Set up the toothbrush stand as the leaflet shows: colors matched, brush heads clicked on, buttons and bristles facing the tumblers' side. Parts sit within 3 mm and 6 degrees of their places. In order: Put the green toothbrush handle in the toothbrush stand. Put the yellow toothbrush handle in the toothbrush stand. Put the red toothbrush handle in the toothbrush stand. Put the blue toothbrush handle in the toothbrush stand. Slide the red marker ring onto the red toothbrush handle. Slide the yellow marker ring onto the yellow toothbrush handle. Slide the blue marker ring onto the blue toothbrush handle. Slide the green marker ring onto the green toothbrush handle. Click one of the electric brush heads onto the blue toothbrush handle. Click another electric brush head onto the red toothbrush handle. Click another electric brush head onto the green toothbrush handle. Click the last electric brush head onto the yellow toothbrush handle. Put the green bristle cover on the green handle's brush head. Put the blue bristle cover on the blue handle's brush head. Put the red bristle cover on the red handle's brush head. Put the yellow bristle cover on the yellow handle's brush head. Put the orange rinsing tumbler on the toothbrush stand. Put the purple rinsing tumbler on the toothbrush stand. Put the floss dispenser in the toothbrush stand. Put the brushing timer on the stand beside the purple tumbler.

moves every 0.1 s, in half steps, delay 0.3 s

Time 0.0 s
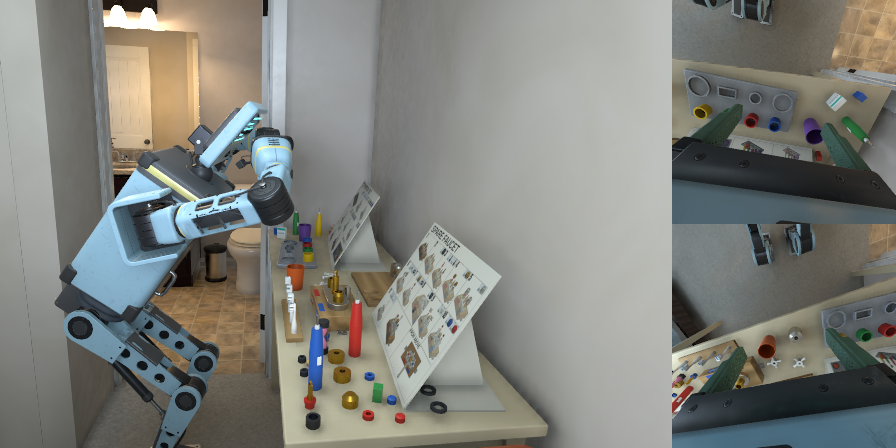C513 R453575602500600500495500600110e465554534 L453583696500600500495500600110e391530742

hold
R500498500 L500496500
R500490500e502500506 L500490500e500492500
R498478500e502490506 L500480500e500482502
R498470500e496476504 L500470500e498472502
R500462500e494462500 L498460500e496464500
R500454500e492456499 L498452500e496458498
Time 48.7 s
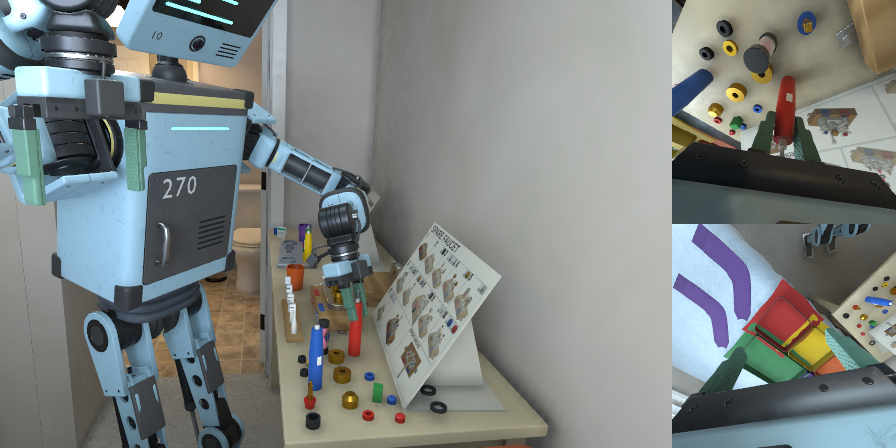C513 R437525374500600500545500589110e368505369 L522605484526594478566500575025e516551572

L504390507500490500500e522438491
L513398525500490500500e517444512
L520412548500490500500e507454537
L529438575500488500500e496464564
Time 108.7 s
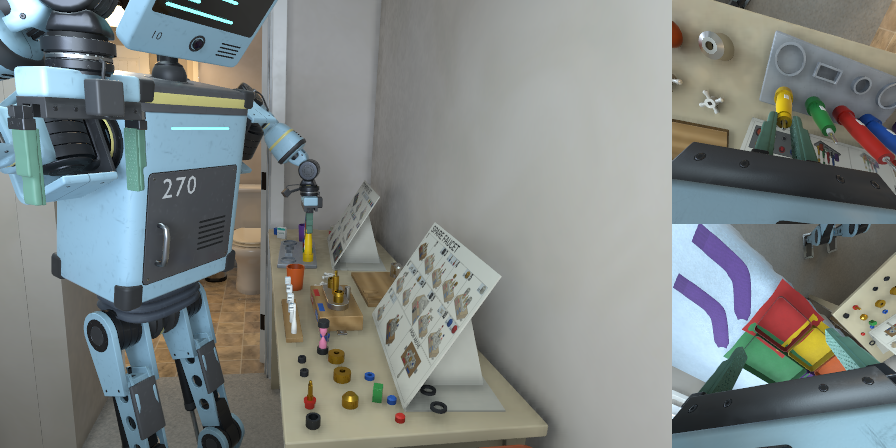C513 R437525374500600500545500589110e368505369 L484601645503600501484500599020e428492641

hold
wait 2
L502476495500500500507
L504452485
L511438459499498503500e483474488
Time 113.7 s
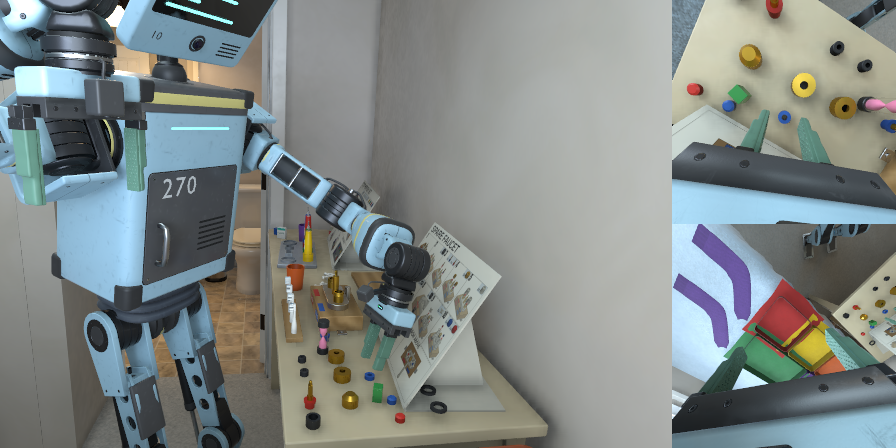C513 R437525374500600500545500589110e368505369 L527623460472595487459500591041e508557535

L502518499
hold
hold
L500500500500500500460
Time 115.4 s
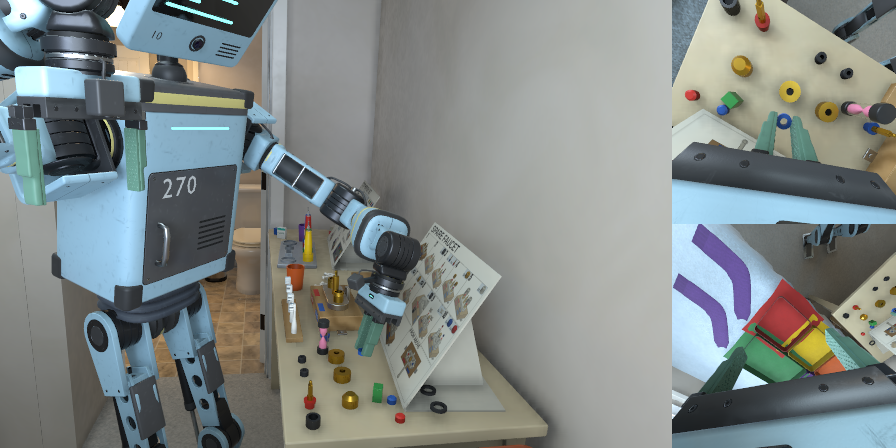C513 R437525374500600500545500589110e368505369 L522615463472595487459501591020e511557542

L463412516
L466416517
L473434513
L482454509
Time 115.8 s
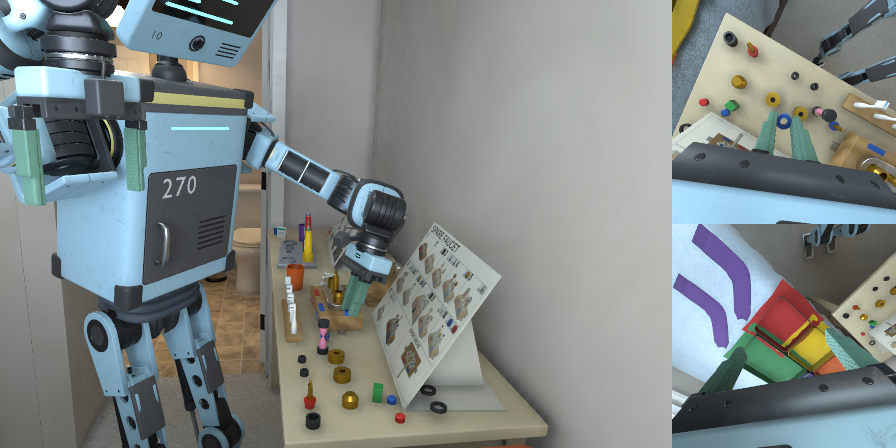C513 R437525374500600500545500589110e368505369 L513593467472595487459501591020e516550550

L491476504
hold
hold
hold
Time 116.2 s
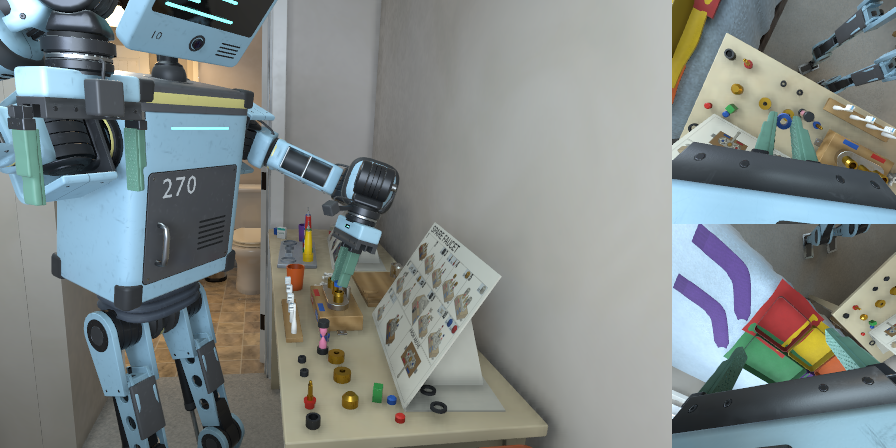C513 R437525374500600500545500589110e368505369 L509583470472595487459500591020e517547552

hold
B500502502
B500505504
B499508508
L501500502 B498512511
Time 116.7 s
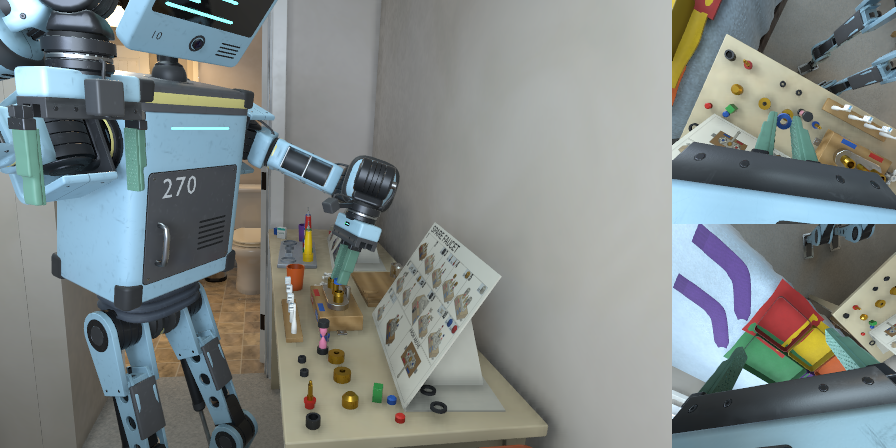C513 R438526374500600500545500589110e369505369 L509582470472595487459500591020e518547552

B498515514
B498518517
B498521520
B497524523
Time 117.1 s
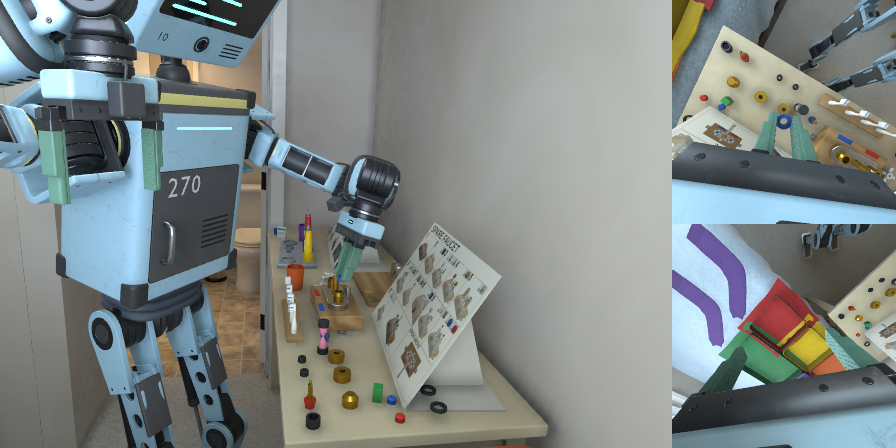C513 R442526378500600500543500590110e372505371 L511582476472595487457500590020e518547557

B497527525
B496530528
B496532530
B496533531
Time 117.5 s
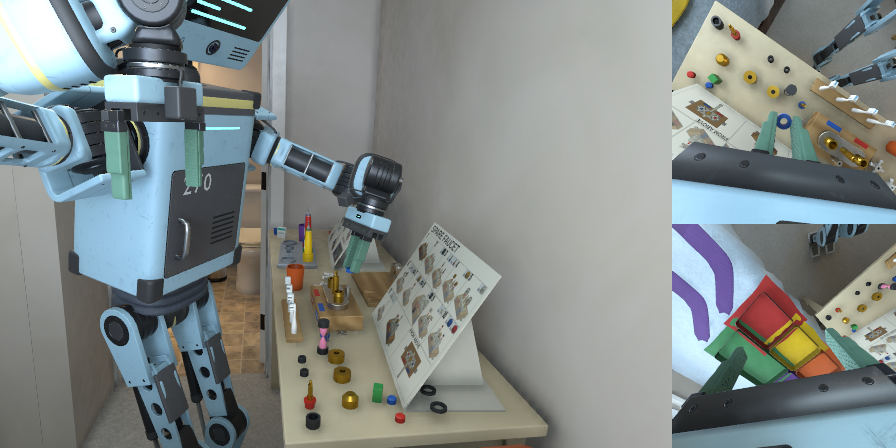C513 R455526391500600500536500593110e387505380 L517582494473595485450500587020e518547576

B496535533
B495537535
B495538536
B495538536
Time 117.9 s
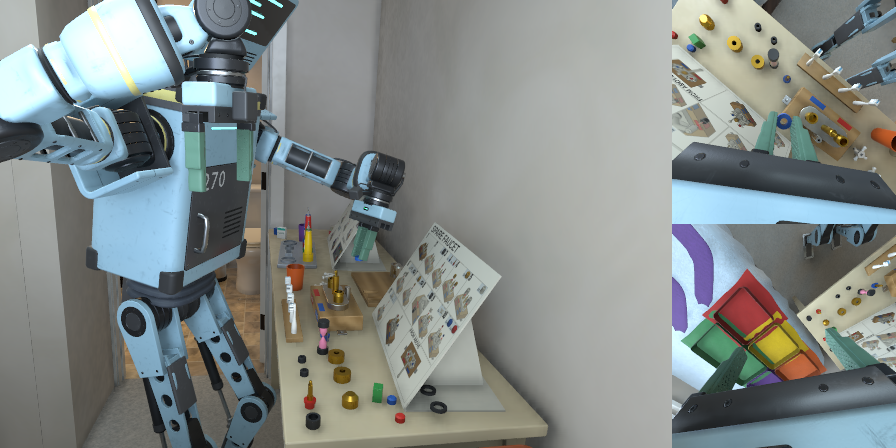C513 R468525407500600500529500596110e399505388 L522582514474595482444500583020e516547594

B495539537
B495539537
B495539537
B495539537
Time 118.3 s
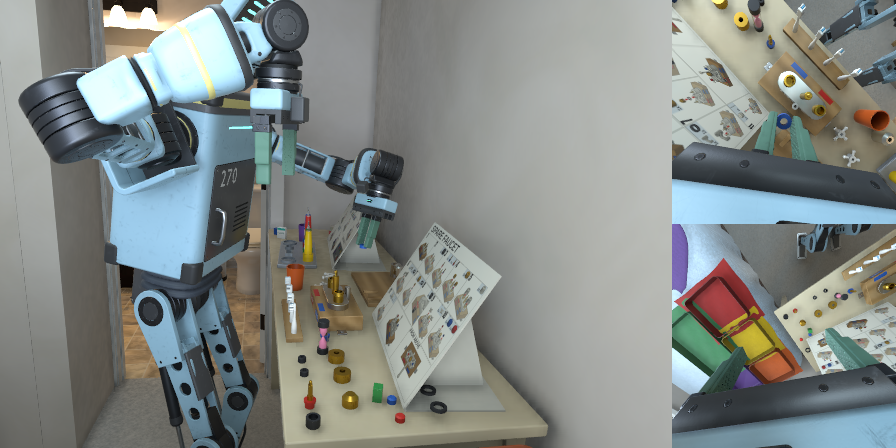C513 R486525433500600500517500599110e422505408 L526582546477595479434500575020e510547627

B495539536
B495538535
B495536534
B495534533
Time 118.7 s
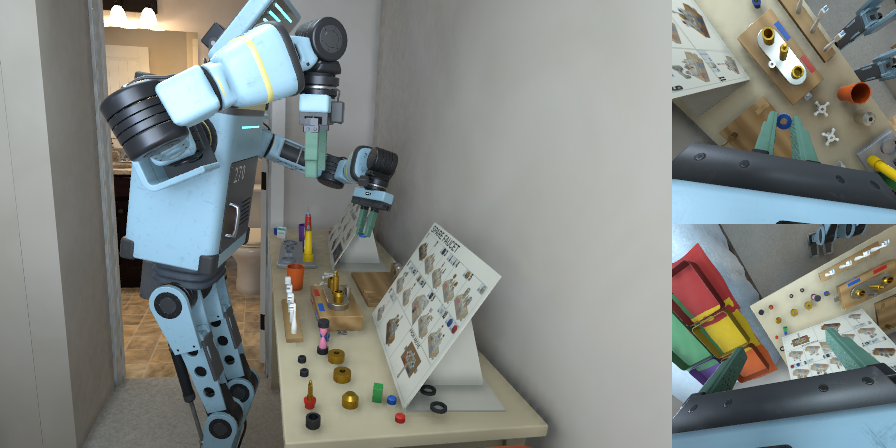C513 R498525455500600500507500600110e434505421 L526582571479595477427500568020e504547647

B496532531
B497531529
B497529526
B497526524
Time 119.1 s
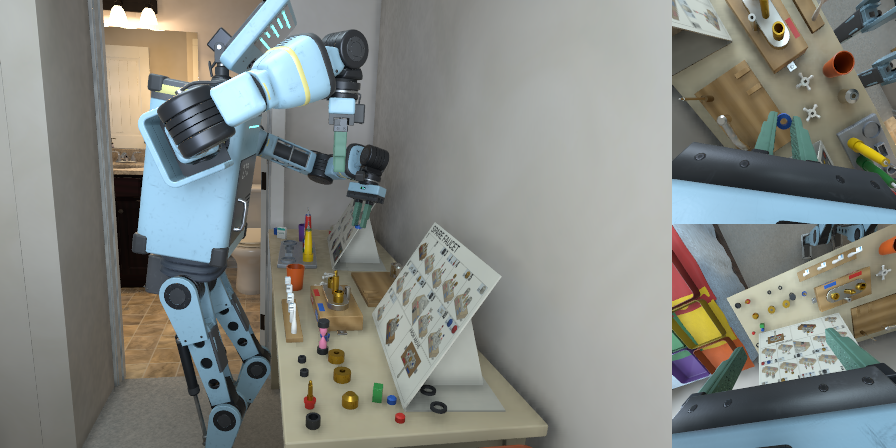C513 R508525481500600500496500600110e451505443 L524582600482595475420500560020e491547676

B497523522
B497520519
B498517516
B499513513
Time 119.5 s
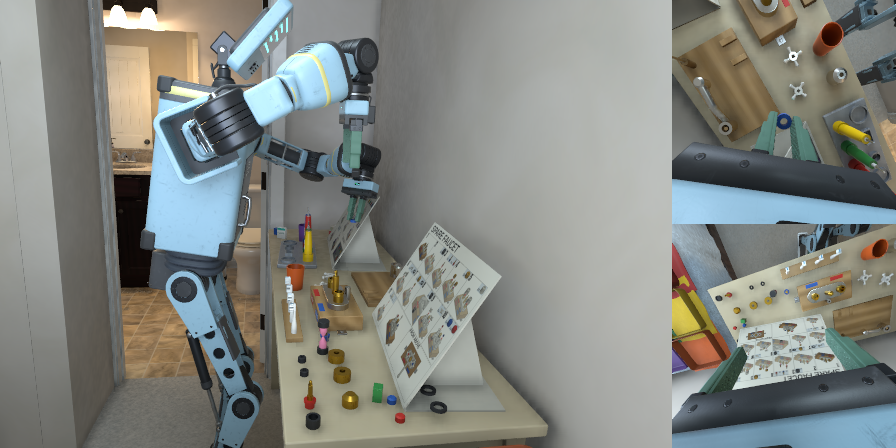C513 R514525500500600500488500599110e459505457 L520582619484595474415500553020e482547692

B499510510
B499507507
hold
hold
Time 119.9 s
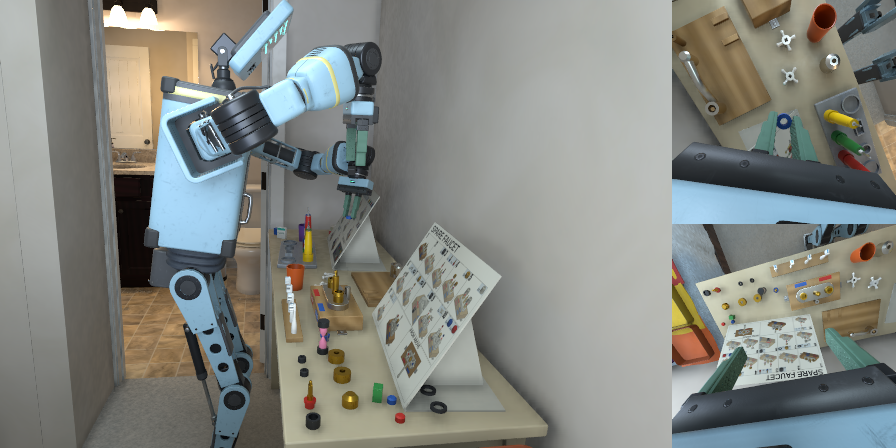C513 R516525509500600500484500599110e463505465 L518582629485595473413500550020e477547700

hold
hold
hold
L497498504
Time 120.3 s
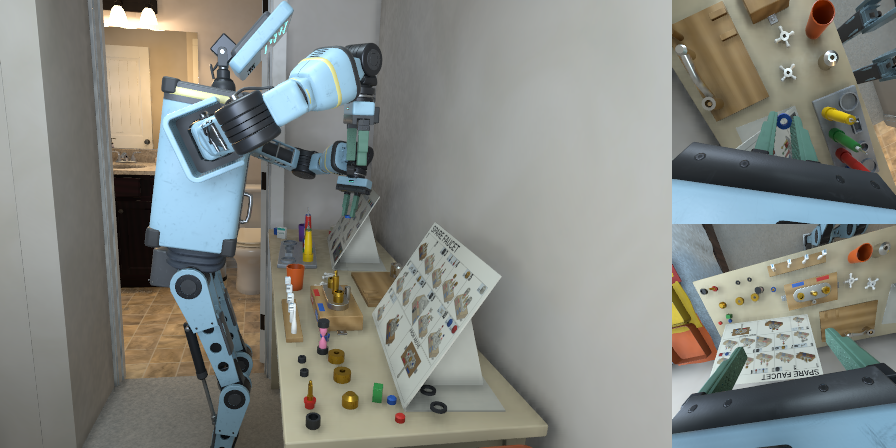C513 R516525510500600500484500599110e464505466 L517582630485595473413500550020e476547702

L489486514502506498500
L481474529502512498500
L477476539502516498500
L472488544504520499500
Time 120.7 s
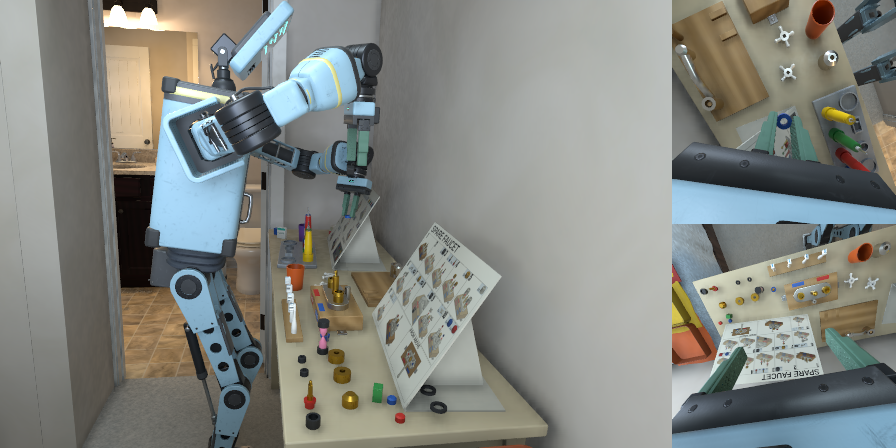C513 R516525510500600500484500599110e464505466 L517582631485595473413500550020e476547702

L464496559507524497500
L455498573507526495500e463472565
L447500584507530495500e453466575
L446498590507532495500e443474571
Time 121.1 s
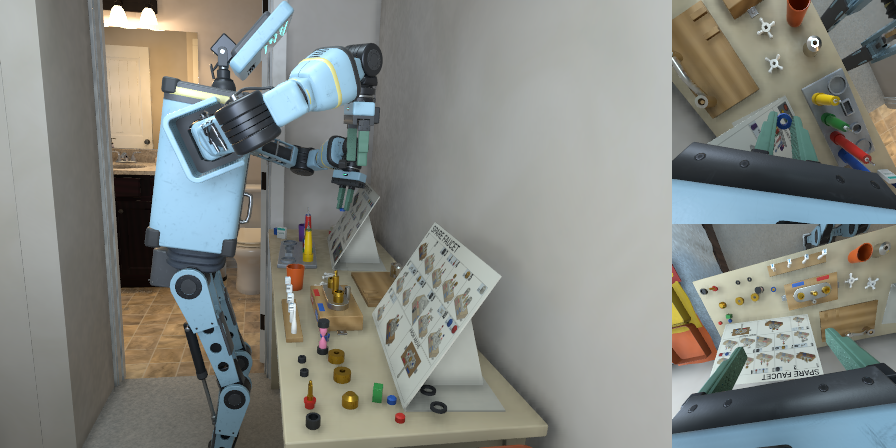C513 R516525510500600500484500599110e464505466 L512578639484596478421500561020e473545708

L444502592505532497500e436486568
L446500592505532495500
L444502592505532493500
L446500592505532493500
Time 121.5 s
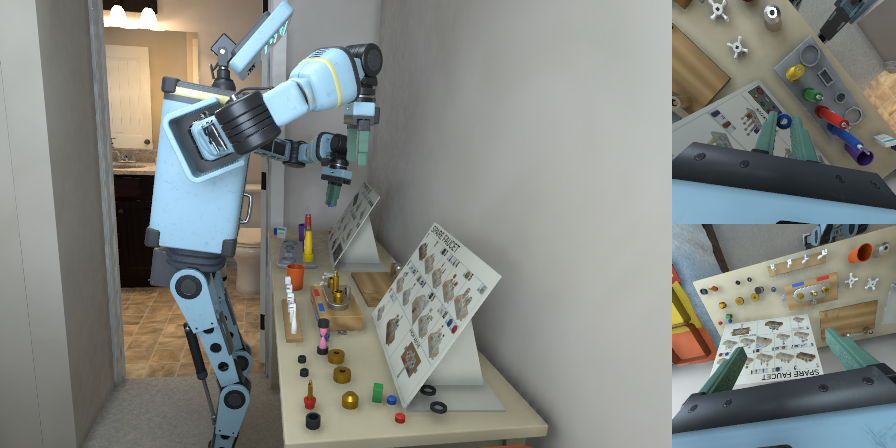C513 R516525510500600500484500599110e464505466 L500578658484598486436500577020e463540722

L446502590505532493500
L449502587505532493500
L454500577503530492500
L463504565503528494500
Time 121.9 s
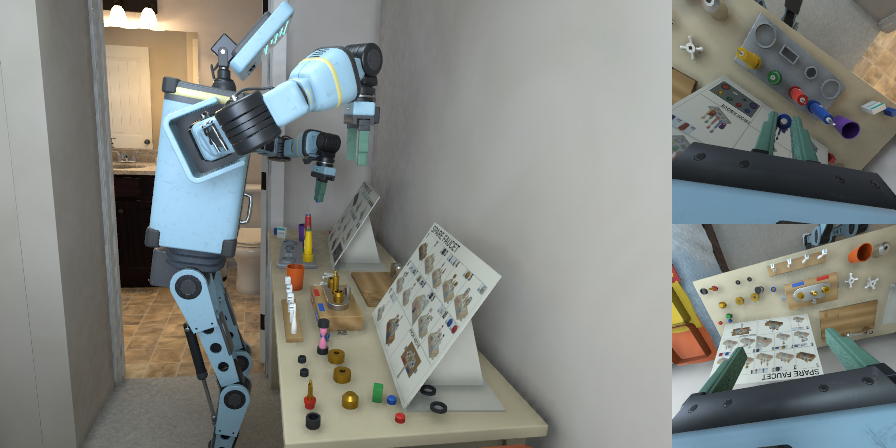C513 R516525510500600500484500599110e464506466 L487578680488599494459501591020e442535739

L471510548503522494500
L480520533503514496500
L491532517500508498500
L499536506500506500500
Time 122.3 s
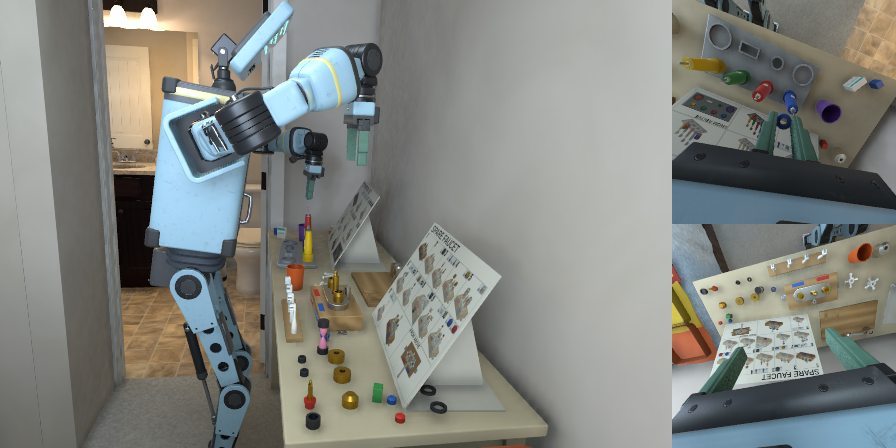C513 R516525510500600500484500599110e464506466 L479579694492600498479500598020e425529745

L500524502
L500510500
hold
hold
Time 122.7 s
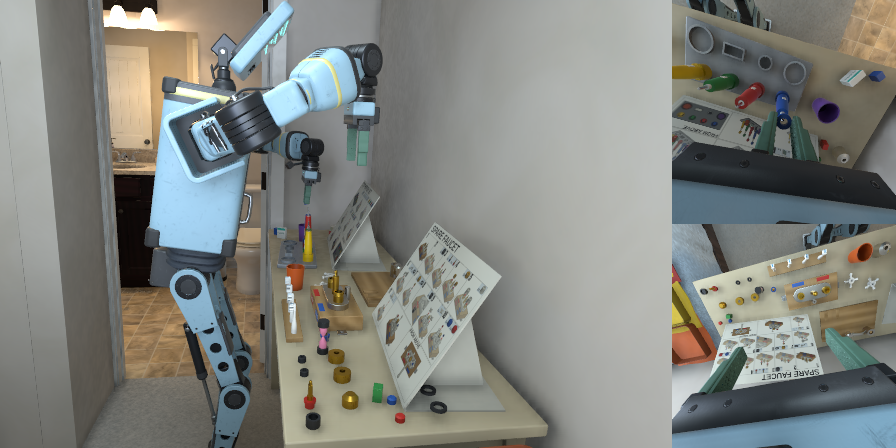C513 R517526510500600500484500599110e464506466 L478585697492600499483500599020e422530746

hold
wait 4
L508504501500500498500
L514510502
L512516502
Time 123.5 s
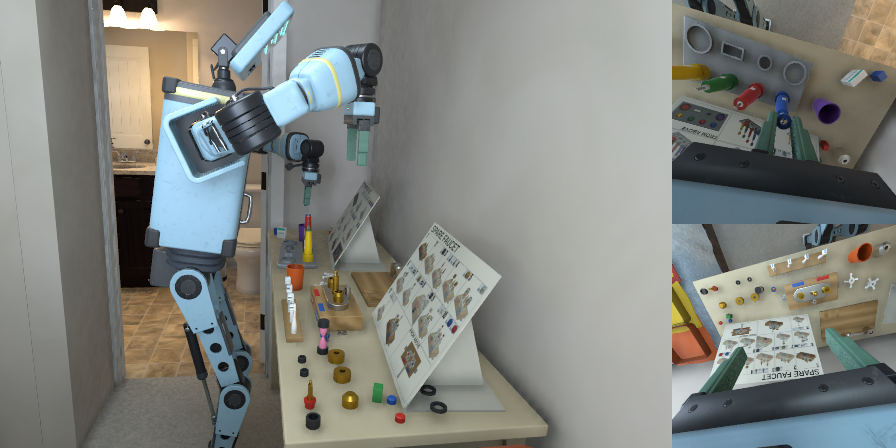C513 R516525510500600500484500599110e464506466 L478586697493600499483500599020e422530746

L504520501
L498522500
L496522499
L496516499
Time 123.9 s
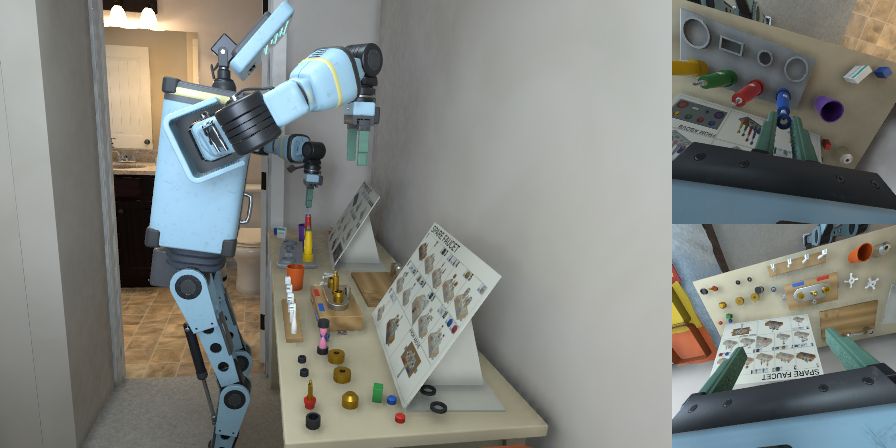C513 R517525510500600500484500599110e464506466 L480588697493600499483500599020e423531746

L500510500
L504506501
L506504501
L504504501496500511500
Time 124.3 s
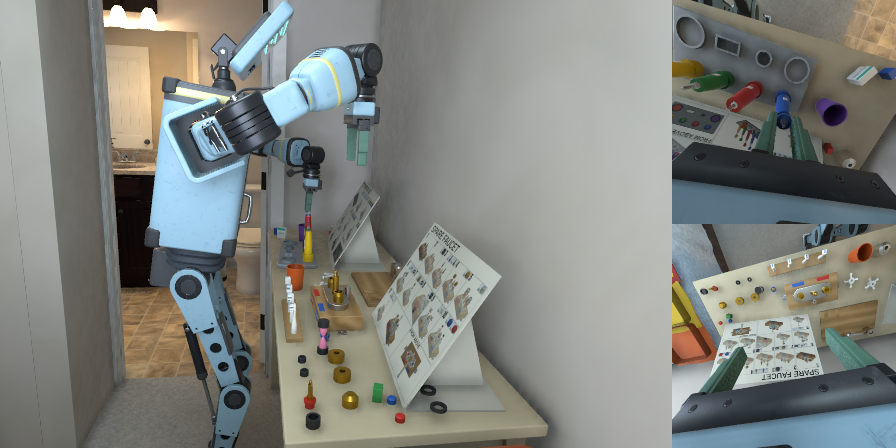C513 R516525510500600500484500599110e464506466 L479592697493600499483500599020e423532745

L502504500494500525500
L500504500495500532500
L500504498495500530500e541510485
L500502498497500520500
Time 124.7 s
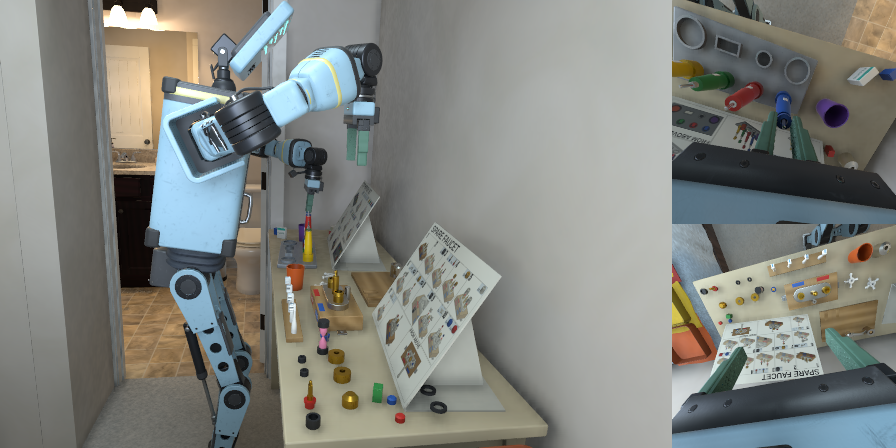C513 R516525510500600500484500599110e464505466 L480593697485599497483501599020e426534744

hold
hold
hold
hold
